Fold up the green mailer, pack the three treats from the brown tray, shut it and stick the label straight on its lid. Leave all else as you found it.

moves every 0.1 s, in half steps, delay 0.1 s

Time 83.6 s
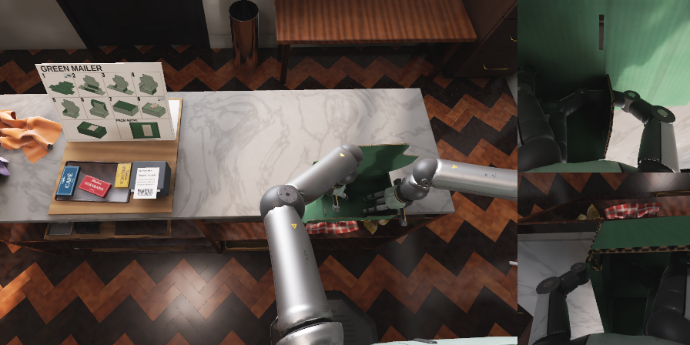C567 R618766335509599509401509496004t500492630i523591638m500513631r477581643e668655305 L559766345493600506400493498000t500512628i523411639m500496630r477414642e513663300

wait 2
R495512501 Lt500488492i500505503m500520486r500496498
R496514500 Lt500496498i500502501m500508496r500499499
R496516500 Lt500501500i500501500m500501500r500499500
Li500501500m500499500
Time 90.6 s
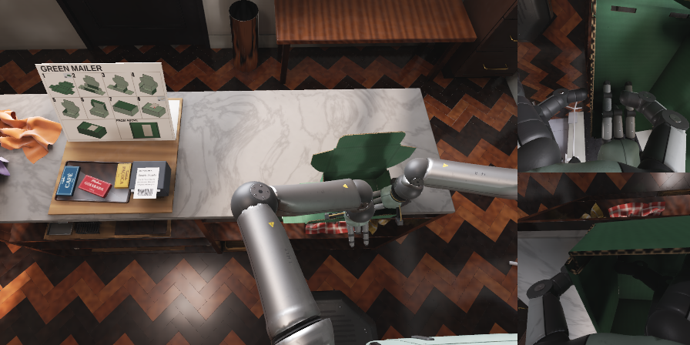C567 R617766336512598513401512497023t500480629i523604628m500521631r477603629e665655306 L582754323523595522489480597040t500529629i523398629m500472631r477398630e498656298

R498486499547508531500t500501498m500496498r500499501 L474464489472466509500
R499486497547508531500t500505497i500498501m500491496r500495504 L465470504459452510500
R496488500545510529500t500508495i500496503m500486493r500494505 L461474511455446513500
R496490500538508525500t500510495i500494505m500485493r500494505e568534450 L464476518460444509500t500497500m500502500
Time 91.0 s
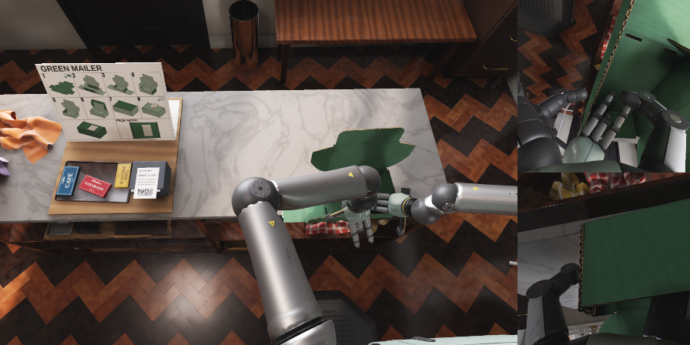C567 R616763337493589545401490504019t500481628i523598633m500518629r477600631e683656299 L576747321514599505465500594040t500529629i523398629m500472631r477398630e498652299

R498492499523504516500t500514492i500496503m500481489r500494505e546526462 L479476539474428489500t500495500m500505500
Rt500513493i500497502m500482489r500494505 L497480556492412474500
R497498498503500502500t500515493i500497502m500480488r500493505 L501486568498402468500t500496500m500505500
Rt500514493i500496503r500493505 L510488569499408471500m500505500e467534478
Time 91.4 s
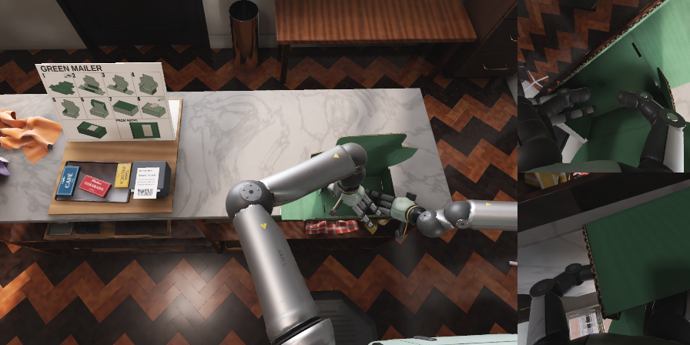C567 R616762338487581557402480505007t500487626i523592638m500511627r477594637e693660292 L573742332525597500420521557032t500525628i523398629m500476631r477398630e494653297

Rt500514492i500495503m500480488r500496503 L540494550495444481500t500498500m500505500e513520501
R501498498t500515492i500496502m500479488r500496502 L568500534493476489500t500498500m500505500e553510520
Rt500515491i500499501m500479487r500498501 L581504528492490493500t500497500m500505500
Rt500516490i500497501m500478486r500499500 L578502530492492493500t500496500m500505500
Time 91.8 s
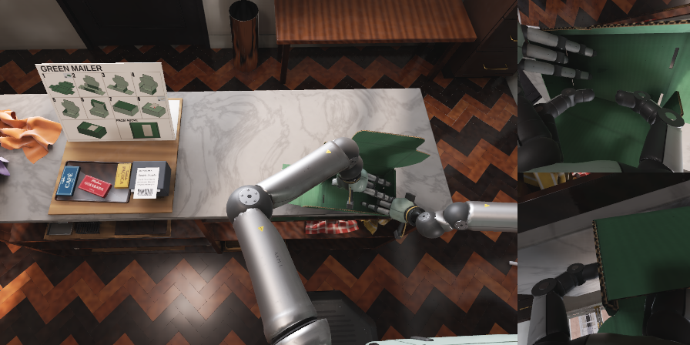C567 R616762338487581558402480506004t500488628i523586641m500510628r477587641e693661291 L583742342536593506409534523024t500523629i523398629m500481631r477398630e496658297

Ri500496502m500477485r500497502 L570500528491492492500t500496500m500505500
Rt500516489i500498501r500496502 L569500525492494493500t500496500m500505500
Ri500496502 L570500516499504495500t500496500m500505500
L571502505504512498500t500496500m500505500
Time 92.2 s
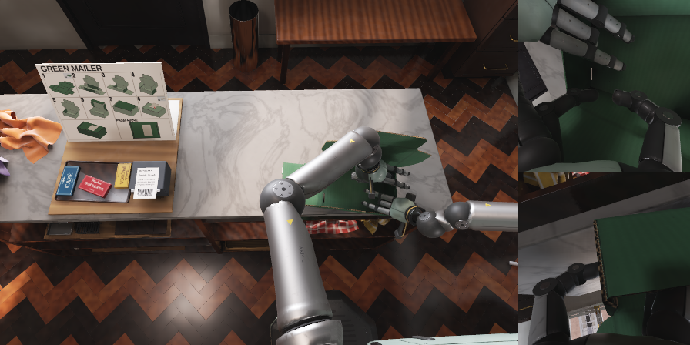C567 R616762338487581558402480505004t500489628i523584642m500510629r477584643e693661291 L600742349540591502410540517015t500520629i523398629m500487631r477398630e513659301

Rm500477484r500498501 L572504501506516501500t500496500m500505500
Ri500498501r500497501 L575506499509520501500t500495500m500505500
L565512497512524500500t500495500m500505500
L551518493512528500500t500495500m500504500
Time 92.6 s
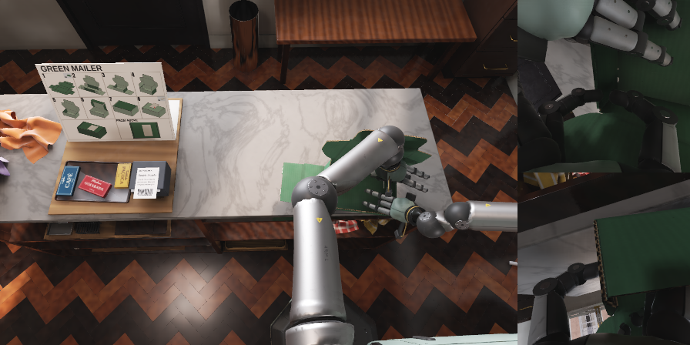C567 R616762338487581558402480506004t500489629i523581644m500510629r477580644e693661291 L618744349541591501414538534004t500515630i523398629m500493631r477398630e534659302

Ri500498500r500497501 L526522495509518501500t500495499
L507522497t500495500
L498522496
Rt500517487i500499500 L499518495t500498502
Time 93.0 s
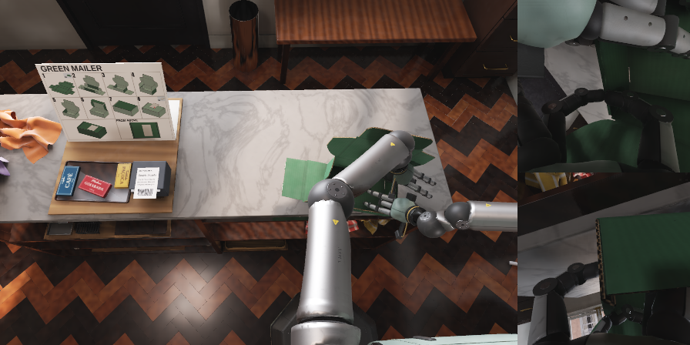C567 R617763338487581557402479507004t500488629i523578645m500510630r477578645e693661291 L621748350540592501417536542000t500508627i523398629m500494631r477398630e539660301

L500522493t500498502m500501500
L500526493m500501500
Lm500501500
Lt500501502m500501500
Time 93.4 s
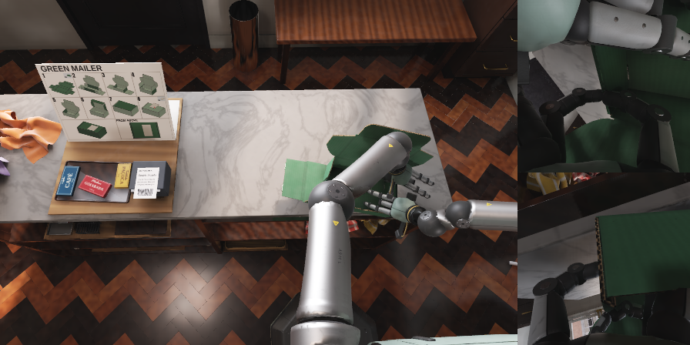C567 R617764337486582555403479507003t500488629i523577645m500509630r477578645e693661291 L621750350541591501417536542000t500507626i523398629m500492630r477398630e539661301

Lt500501501i500502502m500506498r500501501
Li500503503r500502502
L500510488m500506498
L500494488i500504504r500502502
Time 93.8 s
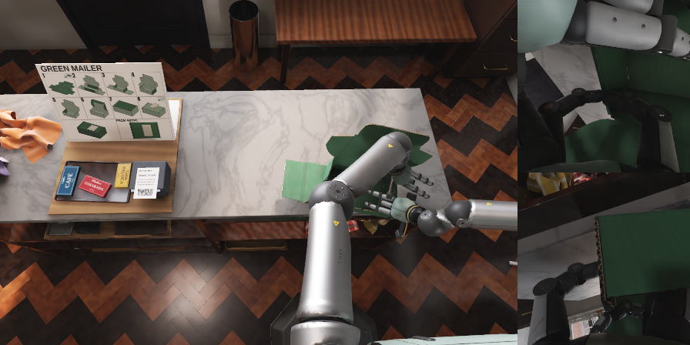C567 R617764337486582555403479508003t500488629i523577645m500509630r477578645e693661291 L621750350541591501417536542000t500507625i523399631m500492629r477399631e540661301

R493490500509496496500 L500480488
R495494501505492491500 L500478493501504498500
R497502498498488487500 L496486495501506498500i500500499m500504498r500501501
R498508499495488485500 L494490499500506500500t500498499i500500499m500505497
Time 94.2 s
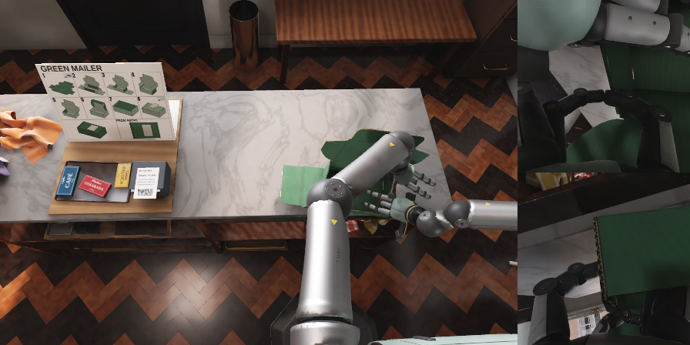C567 R616763338487582556402482503004t500489629i523577645m500510630r477578645e693661292 L621747349541591501418536544000t500509627i523402634m500494630r477400632e538660301

R499510497494490487500 L496490500500506500500t500497499i500500499m500506497r500502501
R502512497494490487500 L497490498500506500500i500503503m500507496r500502501
R506514494494490487500 L497494498502504501500t500496499i500503502m500508496r500501501
R509514493496492491500 L497508498t500496498i500504503m500508495r500505503
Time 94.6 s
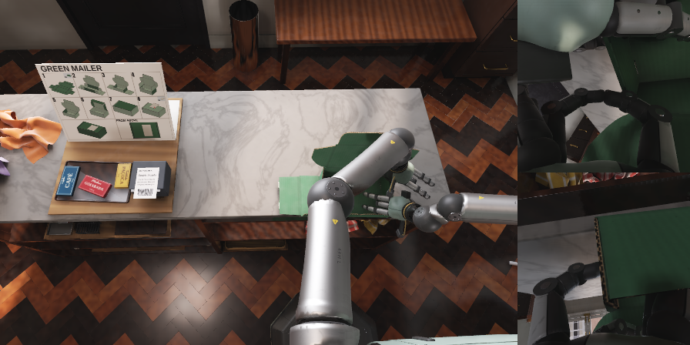C567 R615764338491586550400491496004t500489628i523577645m500511630r477577645e689660295 L621746349541591499420536547000t500508627i523403634m500495630r477403634e539658301

L497522498500502500500t500495498i500501500m500509495r500506504
L501526498t500494497m500510493r500504503
L503524499i500495496m500511493r500503502
L502522497t500494497i500495497m500512493
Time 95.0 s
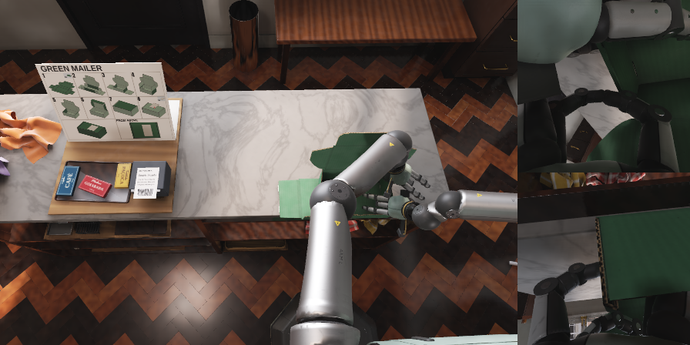C567 R616765338491587548400493495004t500490628i523578645m500511630r477577645e687660295 L620750350540591499420536548000t500507627i523409639m500495630r477407637e540660301

L501524494t500494497i500496497m500513492r500503502
R504510493 L501524494t500493497r500503502
L501524494i500500499m500515491
Lt500492496i500502501m500516490r500503502
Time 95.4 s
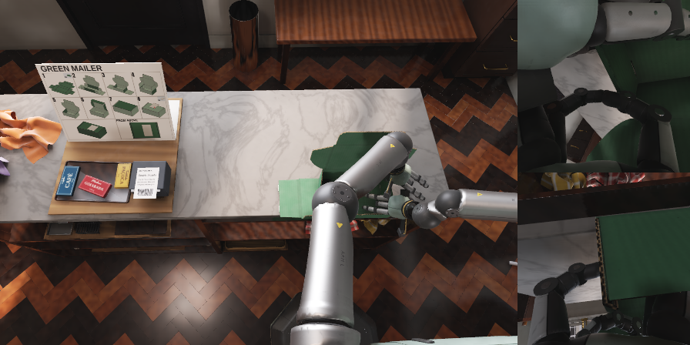C567 R616765338492588547400493495004t500490628i523578645m500511630r477577645e687659296 L620750350540592500420535549000t500506626i523405636m500495630r477410639e542660300

Li500504502
L501516494i500507504m500517489r500502501
L501486491t500491495m500518488r500502501
L492458490495494497500i500505503m500519488r500502501e464478509
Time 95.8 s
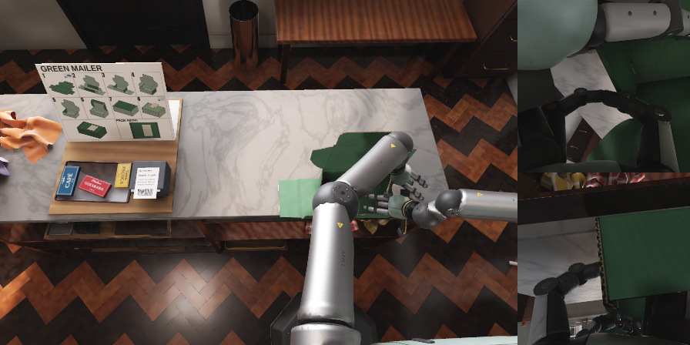C567 R616765338491588547400493495004t500490628i523578645m500511630r477577645e687660295 L620750350539592500420534549000t500507627i523411639m500495630r477413640e542660300

L453446497490470497500t500490494i500503502m500519487r500502501
Rt500515489 L405458499485450498500m500518488
L375472498486448501500t500498497i500496498m500507493r500496498
R504510493502498497500 L358480492492462505500t500512501i500488492m500489499r500488492
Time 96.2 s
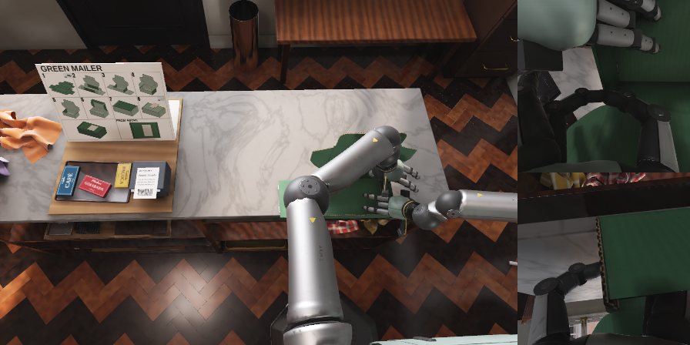C567 R616765338492587548400493495004t500490628i523578645m500511630r477577645e687660296 L607741349540592503410538524000t500507628i523414641m500496630r477415641e525658302

R503508490491498495500 L350492466508502510500t500520502i500484489m500478500r500485489
R503506488480496490500 L355500443521542515500t500520503i500488491m500478501r500487490e366480464
R501500487475496487500 L394506432515570521500t500516502i500493494m500484502e429464483
R500498484474496489500 L442510433502582527500i500497497
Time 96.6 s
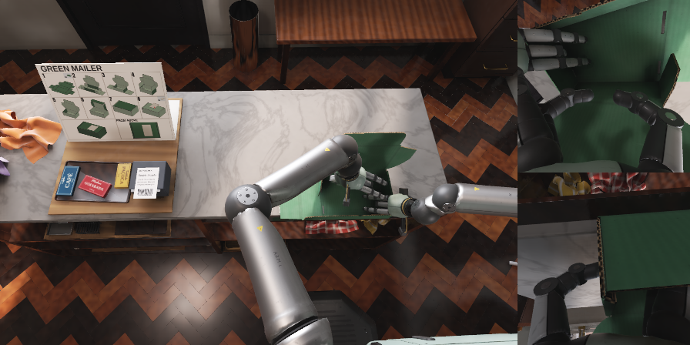C567 R616765337495592539400497493004t500490628i523578645m500511630r477577645e685659297 L575740341532594508411528535028t500523629i523400631m500477630r477400631e494657296

R503498490477496488500 L463510438498586531500
R506500494479498488500 L477508442504584528500e538458523
R503500495479498488500 L512512442523576516500t500501500m500499500e517470510
R501502494480496486500 L544514438539570500500
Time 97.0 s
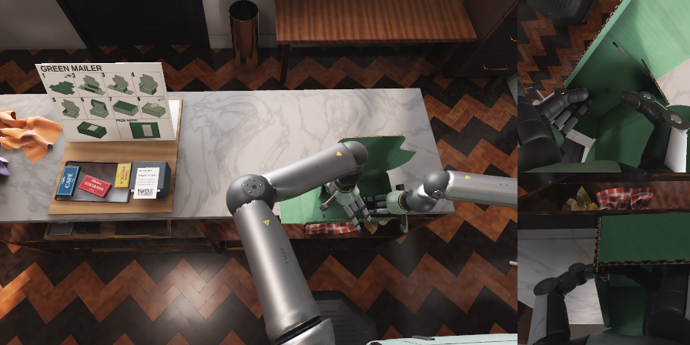C567 R616765335501597523400503492004t500490628i523579644m500511630r477577645e678657301 L568743328513599498446509583039t500530629i523398629m500473631r477398629e495648299

R499512495483498483500 L556514438546566493500
R499518495486500480500 L552512445543558491500
R500520496493498484500t500515489i500498502m500475481 L531506467527534493500
L510502492508510498500
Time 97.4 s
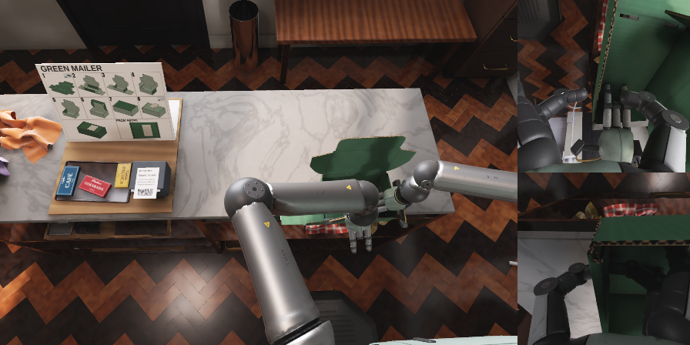C567 R617765334507599511401508491004t500490628i523581643m500511631r477577645e671657304 L579745316522595521487482598040t500530629i523398629m500472631r477398629e495649298

hold
hold
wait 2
L497498501
L496500502
